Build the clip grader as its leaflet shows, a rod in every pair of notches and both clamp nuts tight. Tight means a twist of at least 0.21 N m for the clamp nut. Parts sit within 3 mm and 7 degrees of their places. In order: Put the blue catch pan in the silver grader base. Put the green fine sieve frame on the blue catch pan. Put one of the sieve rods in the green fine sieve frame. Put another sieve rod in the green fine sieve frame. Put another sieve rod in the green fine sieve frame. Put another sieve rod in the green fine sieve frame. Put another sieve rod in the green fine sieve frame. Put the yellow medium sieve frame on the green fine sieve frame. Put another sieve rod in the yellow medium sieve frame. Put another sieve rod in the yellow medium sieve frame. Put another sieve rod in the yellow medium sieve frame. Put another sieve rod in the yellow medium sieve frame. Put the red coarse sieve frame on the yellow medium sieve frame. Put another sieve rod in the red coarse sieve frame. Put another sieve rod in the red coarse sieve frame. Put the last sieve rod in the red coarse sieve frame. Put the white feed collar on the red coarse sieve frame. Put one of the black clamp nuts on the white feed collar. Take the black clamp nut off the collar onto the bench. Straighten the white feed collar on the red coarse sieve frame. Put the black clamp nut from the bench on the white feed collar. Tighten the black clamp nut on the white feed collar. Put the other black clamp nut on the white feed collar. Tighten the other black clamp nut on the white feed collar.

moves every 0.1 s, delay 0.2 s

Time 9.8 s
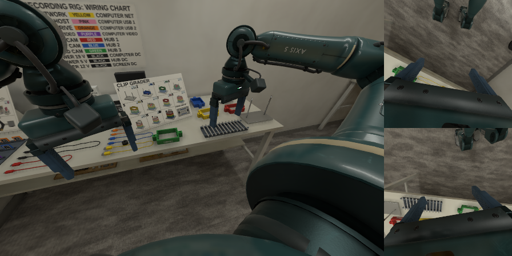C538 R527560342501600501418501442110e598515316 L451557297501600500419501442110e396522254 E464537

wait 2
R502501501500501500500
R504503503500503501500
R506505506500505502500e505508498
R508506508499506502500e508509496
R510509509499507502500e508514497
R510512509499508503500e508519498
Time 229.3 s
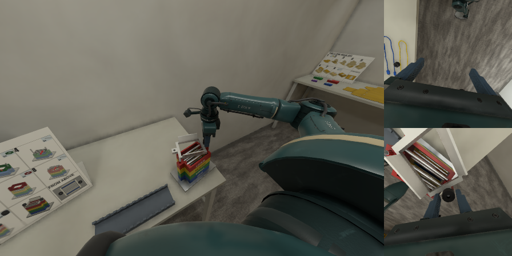C540 R517605354500600499482501598037e587554329 L388591190500600501553501415110e430541130 E468540

R500500500500448500500
R501500500500449500500
R501500500500448500500
R500500500500448500500e499497501
R500500500500448500500
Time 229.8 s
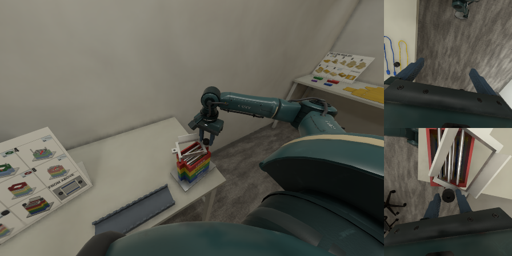C540 R515605354501600500408501540037e588554329 L388591190500600501553501415110e430541130 E468540

R500500500500448500500
R500500500500448500500
R499500500500451500500
R499501500500470500500
hold
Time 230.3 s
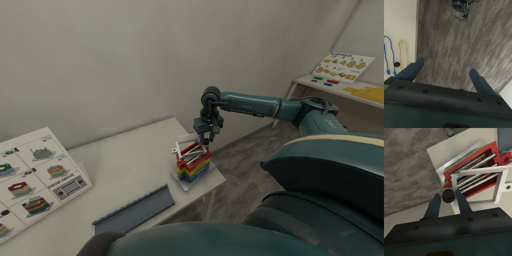C540 R514605353501600501415501447037e588553330 L388591190500600501553501415110e430541130 E468540

hold
hold
R500500500500500500487
hold
hold
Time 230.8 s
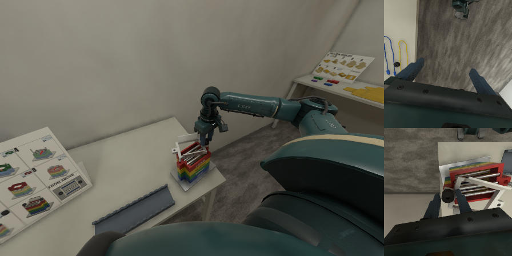C540 R514606353500600501426501432033e587553330 L388591190500600501553501415110e430541130 E468540

hold
R500500500500512500500
R500499500500533500496
R500499500500547500500e501497500
R500499500500551500500
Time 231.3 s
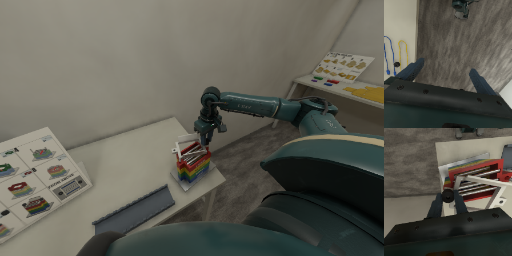C540 R514606353501600501413501451027e587553329 L388591190500600501553501415110e430541130 E468540

R500499500500552500500
R500499499500552500500
R500499499500552500500
R501499500500551500500
R501500499500552500500
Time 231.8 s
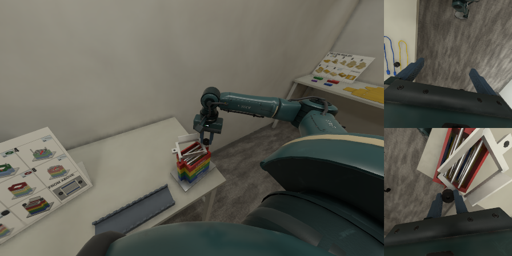C540 R515606354501600500410501545027e587554329 L388591190500600501553501415110e430541130 E468540

R501500499500553500500
R501500499500552500500
R501500499500552500500
R501499499500552500500
R501499499500552500500
